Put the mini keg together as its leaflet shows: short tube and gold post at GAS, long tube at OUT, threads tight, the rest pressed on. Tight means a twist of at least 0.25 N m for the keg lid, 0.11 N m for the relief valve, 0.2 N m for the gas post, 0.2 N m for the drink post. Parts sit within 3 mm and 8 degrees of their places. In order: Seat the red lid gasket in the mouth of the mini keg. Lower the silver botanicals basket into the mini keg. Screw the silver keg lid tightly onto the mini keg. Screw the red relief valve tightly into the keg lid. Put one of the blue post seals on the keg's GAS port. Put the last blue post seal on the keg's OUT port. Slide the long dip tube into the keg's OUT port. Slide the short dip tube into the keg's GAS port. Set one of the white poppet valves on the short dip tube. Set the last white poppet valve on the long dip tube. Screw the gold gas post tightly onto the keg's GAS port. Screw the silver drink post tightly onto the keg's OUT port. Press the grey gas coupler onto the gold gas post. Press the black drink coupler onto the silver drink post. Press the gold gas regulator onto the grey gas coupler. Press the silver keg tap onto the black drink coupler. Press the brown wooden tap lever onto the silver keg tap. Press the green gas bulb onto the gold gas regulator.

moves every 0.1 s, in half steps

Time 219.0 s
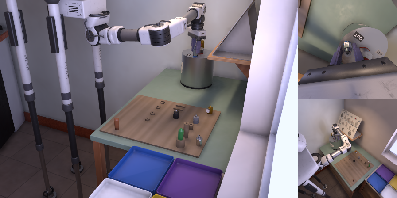C527 R562629650501600500458500591033e510586577

hold
hold
hold
R500500500500500500493
hold
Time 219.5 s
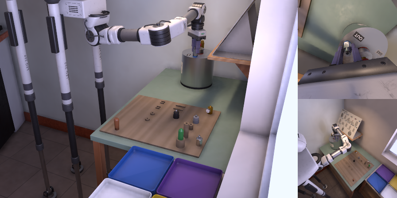C527 R562629650501600500458500591026e510586577

R500500500500500500493
hold
R500500500500524500500
R500500500500566500500
R500500500500598500500
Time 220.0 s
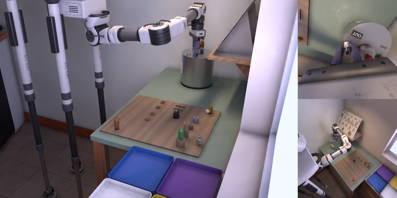C527 R562629650501600500486500599026e510585577

R500500500500608500500
R500500500500610500500
R500500500500610500500
R500500500500610500500
R500500500500610500500
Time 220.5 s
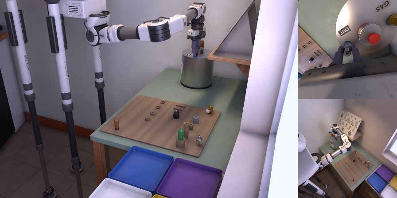C527 R562629650501600500574499567026e509582577

R500500500500610500500
R502500501500610500500
R502500501500612500500
R502500501500612500500
R502500501500610500500
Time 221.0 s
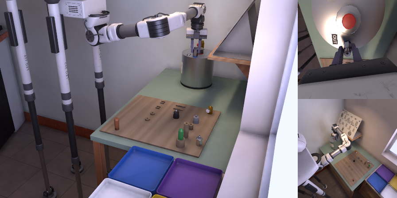C527 R562629650501600500599499485026e508577578

R502500501500610500500
R502500501500610500500
R503500499500610500500
R503500499500610500500
R503500499500610500500
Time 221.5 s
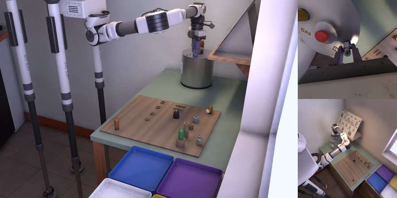C527 R562630650500600500534499406026e507572578

R503500499500612500500
R503500499501612498500
R503500499501610498500
R503500499500610500500e500500500
R503500499500610500500
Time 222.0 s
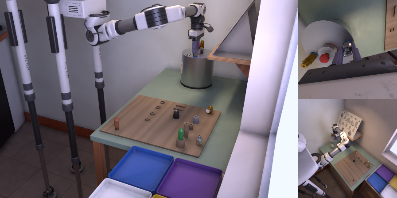C527 R562630650501600500449500414026e506567579

R503500499500610500500e499496502
R503500499500610500500e501506498
R501500498500612500500
R501500498500612500500e497492501
R501500498500610500500
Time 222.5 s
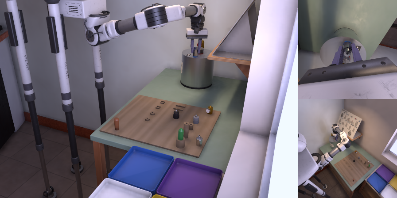C527 R562630650500600500400500495026e506567579

R501500498500586500500
R501500498500546500500
hold
hold
hold
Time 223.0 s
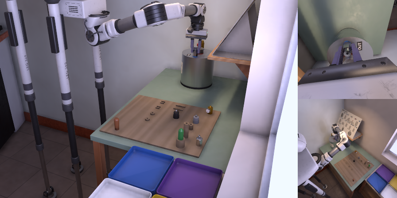C527 R562630650501600500406500534026e505564580

R501500498500498500515
R501500498500498500507
hold
hold
R499500502500476500500
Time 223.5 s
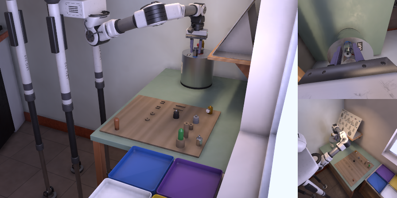C527 R562630650501600500405501532033e505564580

R499500502500436500500
R500500500500402500500
R501500498500390500500
R500500500500390500500
R500500500500390500500
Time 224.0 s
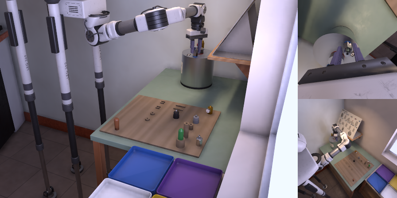C527 R562630650500600500409500457033e506569579

R502500501500390500500
R502500501500390500500
R500500500501390498500
R500500500501388498500
R500500500498388499500
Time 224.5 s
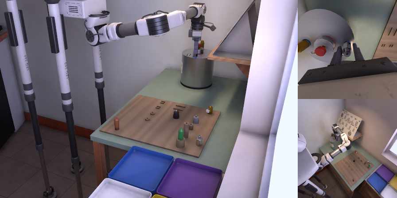C527 R562630650501600500495500400033e508575577

R499502502498390499500e505524498
R500500500500390500500
R500500500500390500500
R500500500500390500500
R499500502500390500500
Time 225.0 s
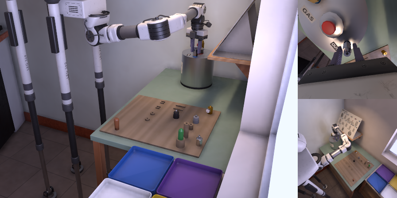C527 R562630650501600500580499440033e509580577

R500500500500390500500
R500500500500390500500
R500500500500388500500
R500500500500388500500
R500500500500412500500
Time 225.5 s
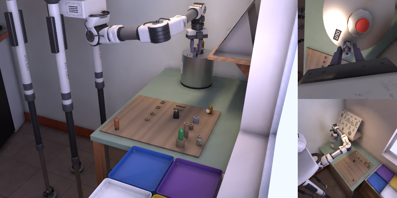C527 R562630650501600500594499533033e509583577

R500500500500456500500
R500500500500488500500
hold
R500500500500500500493
hold
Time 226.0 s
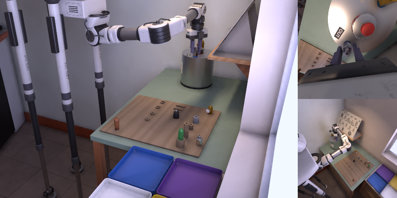C527 R562630650501600500590499543033e510584577

hold
R500500500500500500493
hold
R500500500500500500493
R500500500500526500500
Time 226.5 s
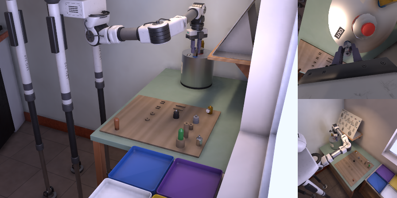C527 R562630650501600500591499542026e510584577

R500500500500570500500e500498500
R502500501500602500500
R502500501500614500500
R502500501500616500500
R503500499500616500500
